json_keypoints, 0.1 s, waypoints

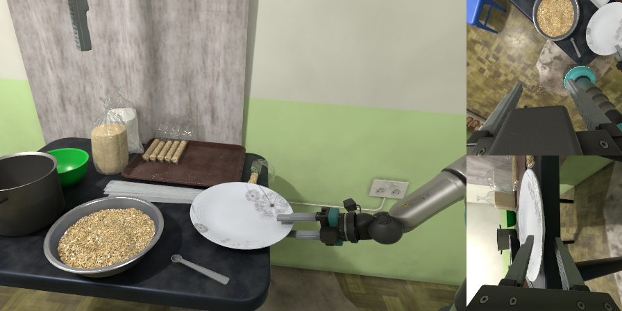R 394 -54 15, 84 40 -37, -33 -17 -93, 37. L 395 390 470, 0 0 -100, 0 -100 0, 80. Camera 52 430 510, 67 -58 -47, -64 -77 5
{"right": {"points": [293.4, -102.1, 58.7, 403.7, -49.7, 41.2, 385.0, -59.2, -12.0]}, "left": {"points": [395.4, 389.6, 589.8, 395.4, 339.6, 469.8, 395.3, 439.6, 469.8]}}

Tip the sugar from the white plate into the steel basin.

{"right": {"points": [286.8, -104.3, 61.3, 398.1, -51.7, 46.1, 377.7, -62.0, -11.7]}, "left": {"points": [394.9, 389.5, 589.7, 394.9, 339.5, 469.7, 394.8, 439.5, 469.7]}}
